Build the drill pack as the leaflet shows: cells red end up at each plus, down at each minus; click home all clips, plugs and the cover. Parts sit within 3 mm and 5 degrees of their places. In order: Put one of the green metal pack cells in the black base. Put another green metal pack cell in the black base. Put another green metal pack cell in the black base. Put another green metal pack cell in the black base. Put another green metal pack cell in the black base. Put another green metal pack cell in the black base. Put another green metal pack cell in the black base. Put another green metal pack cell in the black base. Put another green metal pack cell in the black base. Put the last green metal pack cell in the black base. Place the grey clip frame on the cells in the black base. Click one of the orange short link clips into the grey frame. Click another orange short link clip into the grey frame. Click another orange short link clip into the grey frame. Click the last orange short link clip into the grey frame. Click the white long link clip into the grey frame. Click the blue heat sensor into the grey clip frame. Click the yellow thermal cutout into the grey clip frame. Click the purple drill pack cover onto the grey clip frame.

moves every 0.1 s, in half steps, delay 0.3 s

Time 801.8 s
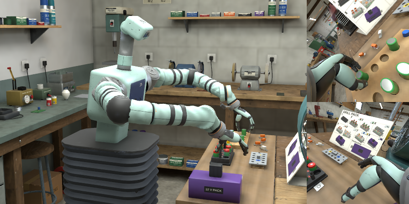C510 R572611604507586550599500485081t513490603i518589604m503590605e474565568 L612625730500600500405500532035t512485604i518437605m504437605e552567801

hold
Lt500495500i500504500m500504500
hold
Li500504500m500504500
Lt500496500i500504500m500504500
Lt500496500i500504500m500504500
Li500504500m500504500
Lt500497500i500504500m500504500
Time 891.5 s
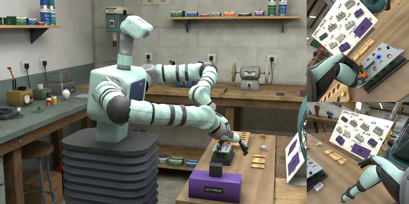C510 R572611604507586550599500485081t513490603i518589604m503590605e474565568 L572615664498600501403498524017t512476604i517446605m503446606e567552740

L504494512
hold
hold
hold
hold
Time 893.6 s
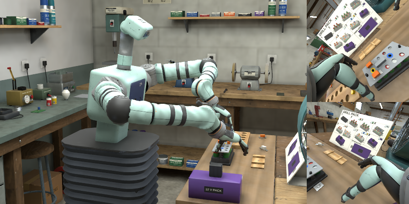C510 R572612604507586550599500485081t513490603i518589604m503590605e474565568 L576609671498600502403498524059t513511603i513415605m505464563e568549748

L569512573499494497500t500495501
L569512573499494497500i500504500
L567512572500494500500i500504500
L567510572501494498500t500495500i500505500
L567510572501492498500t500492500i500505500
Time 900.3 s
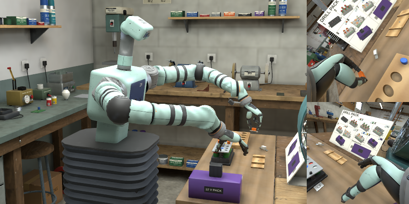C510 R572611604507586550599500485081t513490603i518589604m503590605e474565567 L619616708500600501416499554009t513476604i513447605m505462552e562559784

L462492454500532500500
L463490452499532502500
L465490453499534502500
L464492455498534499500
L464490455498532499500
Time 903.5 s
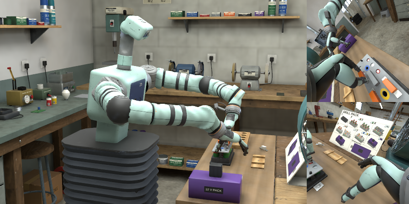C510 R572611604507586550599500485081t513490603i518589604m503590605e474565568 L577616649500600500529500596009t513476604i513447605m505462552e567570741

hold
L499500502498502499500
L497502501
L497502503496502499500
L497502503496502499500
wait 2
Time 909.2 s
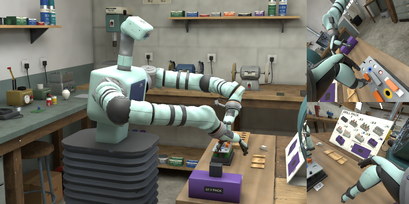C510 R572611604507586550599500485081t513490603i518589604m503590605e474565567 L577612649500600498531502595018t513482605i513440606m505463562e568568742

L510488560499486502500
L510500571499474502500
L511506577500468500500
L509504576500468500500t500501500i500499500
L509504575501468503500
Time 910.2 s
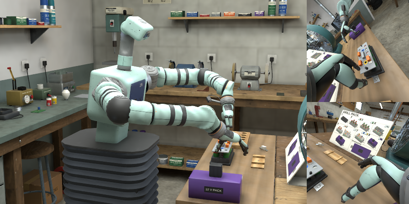C510 R572611604507586550599500485081t513490603i518589604m503590605e474565567 L582612680500600498492502600019t512482605i513439606m505463562e566564773

L509506575501468503500
L509504575501468503500t500501500
L511504575502466501500
L512504573502466501500
L509504575502468501500
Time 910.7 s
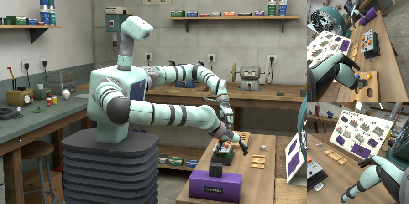C510 R572611604507586550599500485081t513490603i518589604m503590605e474565567 L585614700500600498461502592020t512483605i513438606m505463562e558559792

L509502575502468501500i500499500
L511504575502468501500
L512504573500468500500t501501500
L512504573500466500500
L511504575502466501500t500501500i500499500
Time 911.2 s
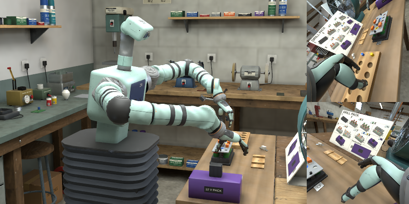C510 R572611604507586550599500485081t513490603i518589604m503590605e474565567 L588616721500600499434501575021t512484605i513437606m505463562e547555805

L512504573502468501500
L510502573502468501500t500501500
L510504573502468501500t500501500
L509506570502470501500
L509518558500480500500
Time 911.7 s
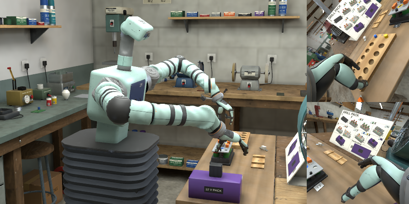C510 R572611604507586550599500485081t513490603i518589604m503590605e474565567 L592617742500600499414501551022t513485605i513436606m505463562e536550814

L506530540
L503536522
L501536511
L499528504
L498518499
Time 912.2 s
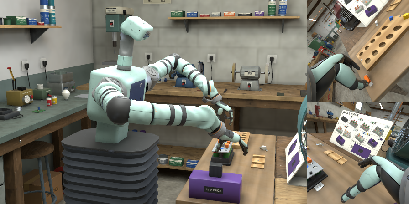C510 R572611604507586550599500485081t513490603i518589604m503590605e474565567 L594623757500600499406500535023t513485605i513436606m505463562e529548818

L496514499
L498510499
L498504499
hold
hold
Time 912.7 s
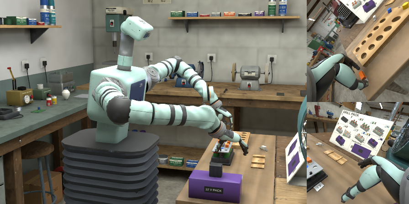C510 R572611604507586550599500485081t513490603i518589604m503590605e474565567 L594630758500600500406500535023t513485605i513436606m505463562e531551817

hold
hold
L498498499
L496498499
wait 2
L500496500t500499500i500502500
Lt500495499i500506499
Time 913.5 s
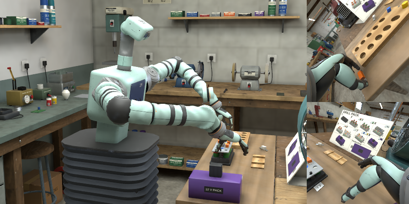C510 R572611604507586550599500485081t513490603i518589604m503590605e474565567 L594631757500600500406500535023t513485605i513436606m505463562e532552817

L499498502t500497500i500503500
Lt500495500i500506500
Lt500496500i500505500
Lt500496500i500506500
Lt500496500i500506500
Lt500496500i500506500
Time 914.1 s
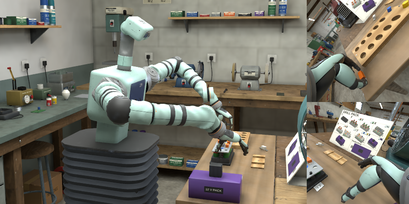C510 R572611604507586550599500485081t513490603i518589604m503590605e474565567 L595631757500600500406500535018t513482604i513440606m505463562e532552817

Lt500498500i500504500
Lt500495499i501507498
Lt501488497i502512496m500500497
Lt501483495i503516494
hold
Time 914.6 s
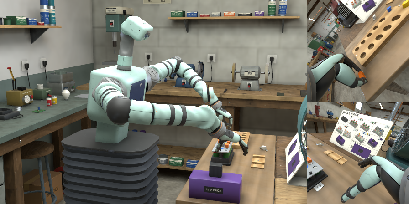C510 R572611604507586550599500485081t513490603i518589604m503590605e474565567 L595631757500600500406500535011t513478605i513447606m505463562e532552817

Lt501482495i502517494m500500497
hold
Lm500500497
L498494499
L498488499
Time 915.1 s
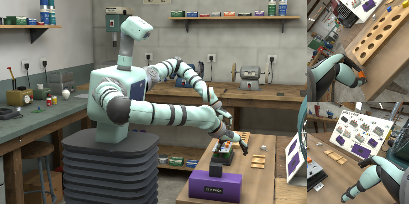C510 R572611604507586550599500485081t513490603i518589604m503590605e474565567 L595631758500600500406500535009t513477604i514448606m505463559e532552817

L498480499m500500498
L497470501
L496460499
L493454483m500500498
L487452462500502500500
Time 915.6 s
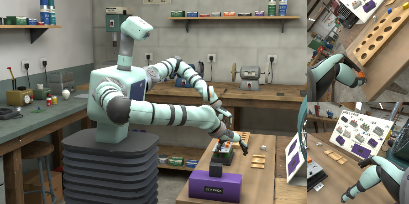C510 R572611604507586550599500485081t513490603i518589604m503590605e474565567 L595629757500600500406500535009t513477605i513448606m505463556e531551817

L482466446500514500500
L481482435500526500500e528506484
L481488429500532500500
L479490428500534500500
L479492430500534500500
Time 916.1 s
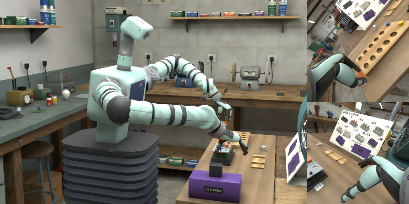C510 R572611604507586550599500485081t513490603i518589604m503590605e474565567 L592619750500600500408500539009t513477605i513448606m506463553e531548817

L481492431498532499500
L481490431498532499500
L481490431498534499500
L479490430498534499500
L479490430500532500500
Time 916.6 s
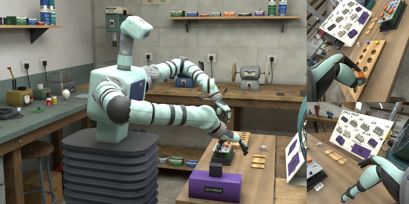C510 R572611604507586550599500485081t513490603i518589604m503590605e474565568 L588617730500600500424500565009t513477605i513448606m506463553e541552811

L481490431500532500500
L479492430498532499500
L478490432498532499500
L478490432500534500500
L479490430500534500500e534508442
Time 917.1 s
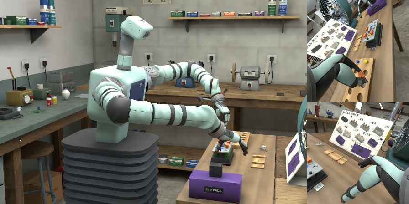C510 R572611604507586550599500485081t513490603i518589604m503590605e474565568 L583615710500600500449500586009t513477605i513448606m506463553e552557801

L481490431498532499500e533506439
L481490431498532499500
L479492430498532499500
L479488430498532499500
L479490430498532499500
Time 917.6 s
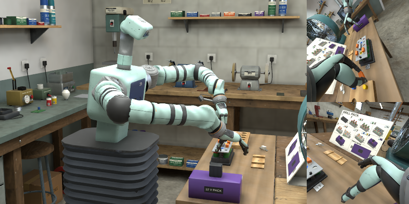C510 R572611604507586550599500485081t513490603i518589604m503590605e474565568 L577613690500600500479500598009t513477605i513448606m506463553e561559785

L478490432498532499500
L478490432500532500500
L480490432498532499500
L482492433498530499500
L483500442498518499500
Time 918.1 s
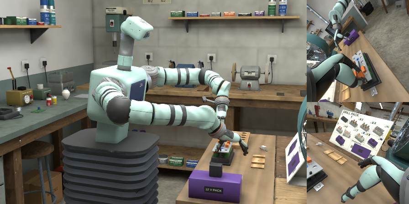C510 R572611604507586550599500485081t513490603i518589604m503590605e474565567 L572611670500600499510501599009t513477605i513448606m506463553e568563766

L485508455
L489514475
L494518494
L497518501
L497516501
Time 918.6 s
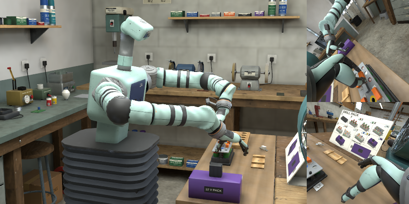C510 R572612604507586550599500485081t513490603i518589604m503590605e474565567 L568611653500600499531501595009t513477605i513448606m506463553e568566748

L497510501
hold
hold
hold
hold
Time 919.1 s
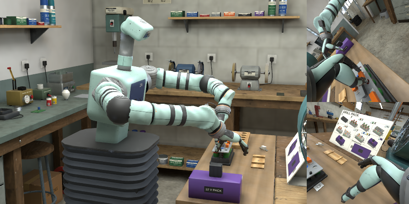C510 R572611604507586550599500485081t513490603i518589604m503590605e474565567 L567616651500600498530501595009t513477605i513448606m506463553e568569746

hold
L501496504
hold
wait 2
L499498504498500499500
L499498504496500501500
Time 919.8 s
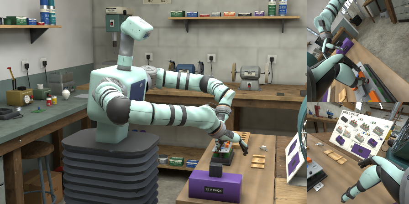C510 R572611604507586550599500485081t513490603i518589604m503590605e474565567 L567616652500600498530502595009t513477605i513448606m506463553e568569746

L497498503494498500500
L496500505
L496500505497498501500
hold
hold
L499498502
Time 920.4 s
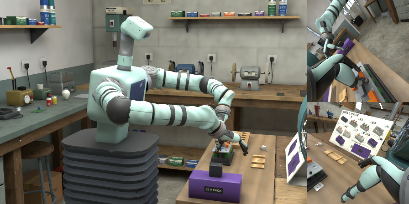C510 R572611604507586550599500485081t513490603i518589604m503590605e474565567 L567617652500600495529504595009t513477605i513448606m506463553e568571748

hold
L497500501
L497502501
L497502501
L497502501
hold
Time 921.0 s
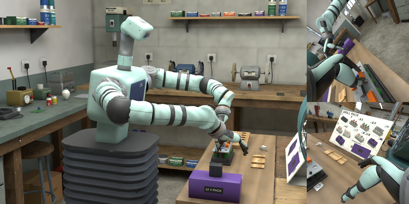C510 R572611604507586550599500485081t513490603i518589604m503590605e474565567 L567617652500600495529505596009t513477605i513448606m506463553e568571748

hold
L499500504t503480493i503519492m500499499
L499502504t503476491i504523490
L499504504t504475490
L499506504
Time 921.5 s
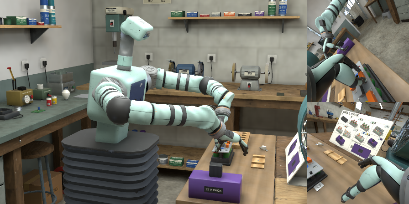C510 R572611604507586550599500485081t513490603i518589604m503590605e474565567 L567618652500600495529505596009t512477605i513448606m506463553e568572748

L497508501t503476491i503524489
L497508501
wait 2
L497506503
L497502503
L497498503
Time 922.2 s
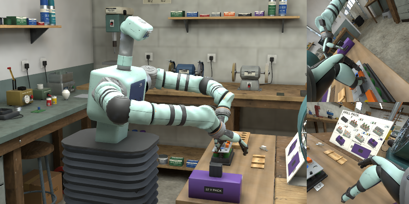C510 R572611604507586550599500485081t513490603i518589604m503590605e474565567 L567619652500600494529505596008t513476604i515448606m506462552e568572748

L497496503
L497492503
L497490503
hold
L497494503
hold
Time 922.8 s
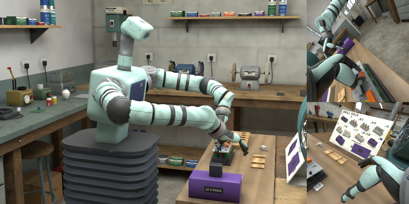C510 R572612604507586550599500485081t513490603i518589604m503590605e474565567 L567618652500600495529505596009t513476604i515448606m506462552e568572748

hold
L497498503t504476491
L497502503
hold
hold
hold
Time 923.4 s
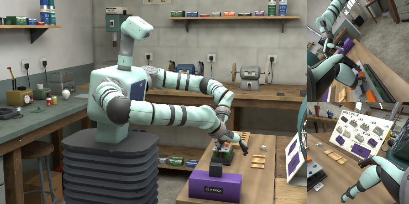C510 R572611604507586550599500485081t513490603i518589604m503590605e474565567 L567618652500600495529505596009t513476604i515448606m506462552e568572749

Lt502487497i501513496
Lt499500500i500501500
Lt500501500i500499500
Lt500501500i500499500
Lt500502500i500498500
Lt500502500i500498500
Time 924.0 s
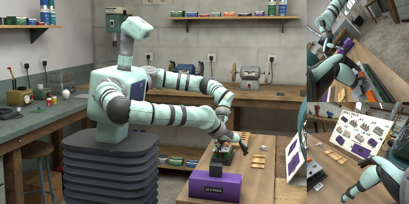C510 R572611604507586550599500485081t513490603i518589604m503590605e474565567 L567618652500600495529505596010t513477605i514447606m506462552e568572748

Lt501506500i500493499m500501504
Lt500504500i499495499m500502506
Lt500502500m500501507
Lm500500505
L499494502t499499500i499500500m500500504
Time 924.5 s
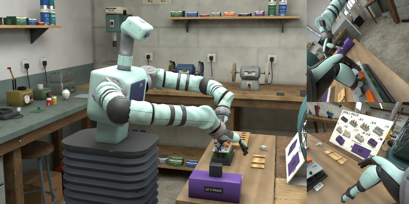C510 R572611604507586550599500485081t513490603i518589604m503590605e474565567 L567618652500600495529505596016t513481605i514442606m506463554e568572749

L499486502
L497474503m500500502
L499462504
L499466502
L499482502
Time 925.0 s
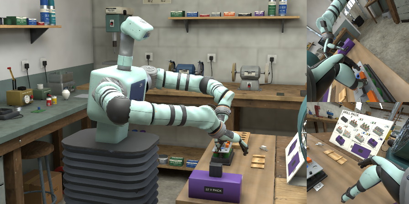C510 R572612604507586550599500485081t513490603i518589604m503590605e474565567 L567616652500600495529505596018t513482605i513440605m506464561e568571748

hold
hold
hold
L515488511
L535482522
L553492532500488500500e501492523
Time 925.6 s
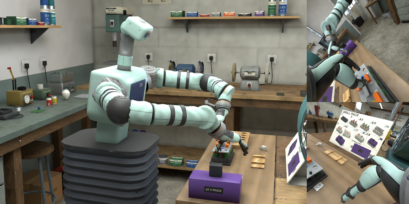C510 R572612604507586550599500485081t513490603i518589604m503590605e474565567 L567611652500600495529505596018t513482605i513440605m506464562e568568748

L565506540502474501500t500501500i500499500
L570512544502470501500
L570512542503470499500t500502500i500498500
L570510542503470499500i500499500
L570510542502470501500i500499500
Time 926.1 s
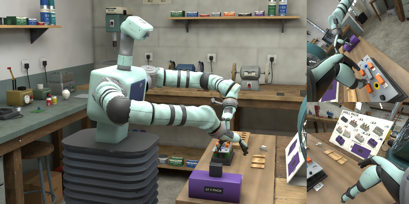C510 R572611604507586550599500485081t513490603i518589604m503590605e474565567 L578611658500600495519505598018t513482605i513440605m506464562e569566754

L572512543502470501500i500499500
L572512543504470499500t500501500
L570510542504470499500i500499500
L569510541502470501500t500502500i500499500
L569512541503470499500i500499500
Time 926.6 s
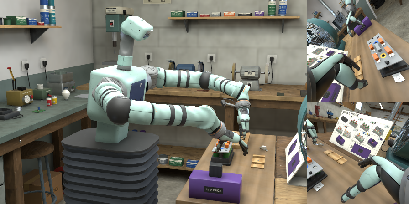C510 R572611604507586550599500485081t513490603i518589604m503590605e474565567 L599615669500600497491503600020t512484605i513438605m506464562e568567760

L567514539503470499500
L551522531501482498500
L533530521
L517534512
L506536506
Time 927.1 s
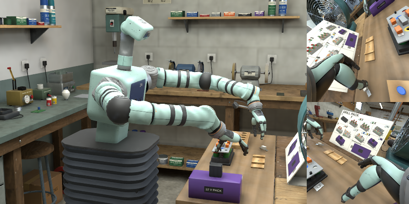C510 R572611604507586550599500485081t513490603i518589604m503590605e474565567 L619619681499600500463500593023t512485605i513436605m506464562e568568761

L501526503
L499516502e499506489
L497512501
L497510501
L497506501
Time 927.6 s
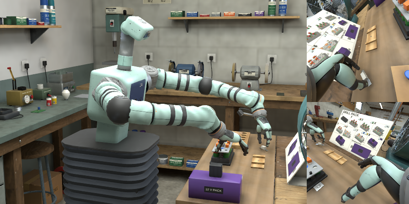C510 R572611604507586550599500485081t513490603i518589604m503590605e474565567 L624628684500600500461500592023t512485605i513436605m506464562e567574759

hold
hold
hold
hold
hold
L496496501
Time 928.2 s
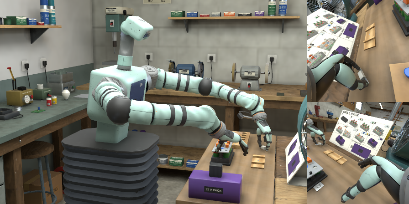C510 R572611604507586550599500485081t513490603i518589604m503590605e474565567 L624631684500600500461500592023t512485605i513436605m506464562e567574758

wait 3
L498496506t500497500i500503500
Lt501492499i501507499m500500499
Lt500495500i500505500m499500500
Lt500495500i500505500
Lt500497500i500503500m500500501
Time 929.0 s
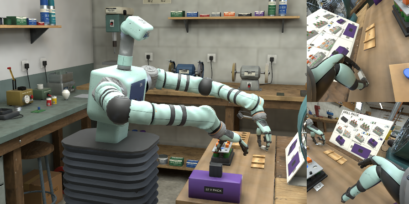C510 R572611604507586550599500485081t513490603i518589604m503590605e474565567 L624631684500600500461500592023t512485605i513437605m506464562e567574759

Lt500496500i500504500
Lt500496500i500505500
Lt500496500
Lt500499500i500502500
Lt501493498i501508498m500500498
Lt501487496i502513495m500500497
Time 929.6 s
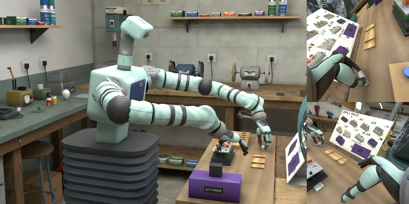C510 R572611604507586550599500485081t513490603i518589604m503590605e474565567 L624631684500600500461500592010t513477605i513445606m505464562e567574759

Lt501484495i502515494
Lt501483495i502516495m500500497
Lm500500497
hold
Lm500500497
hold
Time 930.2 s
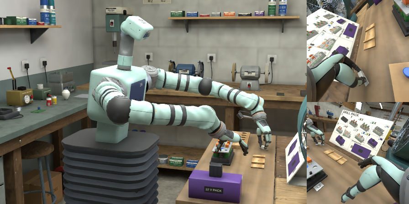C510 R572611604507586550599500485081t513490603i518589604m503590605e474565567 L624631684500600500461500592008t513476604i513446605m506464559e567574759

L497490503
L497480501i503516494m500500498
L497468501
L494458500
L482452490m500499498
L467450479500498500500
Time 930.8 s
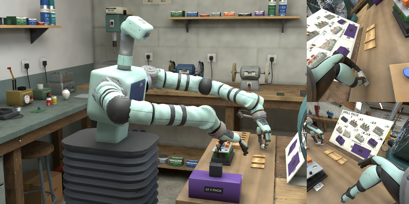C510 R572611604507586550599500485081t513490603i518589604m503590605e474565567 L624629684500600500461500592008t513475604i513446605m506463555e567573759

L454462466499486502500
L444478460499474502500
L438484457500470500500
L439484455500468500500
L439484455500468500500
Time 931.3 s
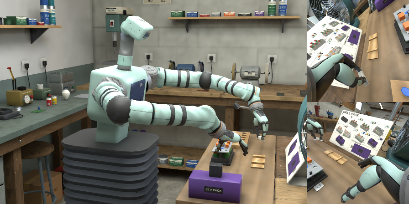C510 R572611604507586550599500485081t513490603i518589604m503590605e474565567 L619619680500600500458500591009t512476604i513447605m506463553e568566761

L438486457499468502500
L440486457499468502500e499472453
L438484457500468500500
L438484457500468500500
L440486457500468500500
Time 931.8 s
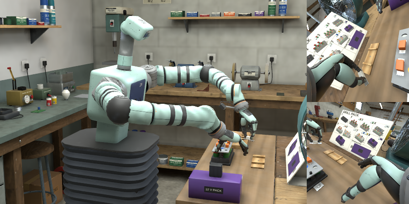C510 R572611604507586550599500485081t513490603i518589604m503590605e474565568 L602615666500600500432500573009t512476604i513447605m506462553e569557755

L440484457499468502500
L440484457499468502500
L438484457500468500500
L440488457501470498500
L449498462500482500500
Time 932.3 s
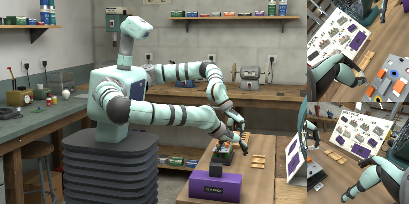C510 R572612604507586550599500485081t513490603i518589604m503590605e474565568 L585612654500600500413500549009t512476604i513447605m506462553e567550739

L457508471500494500500
L475514486
L490518497
L496520501
L496518501
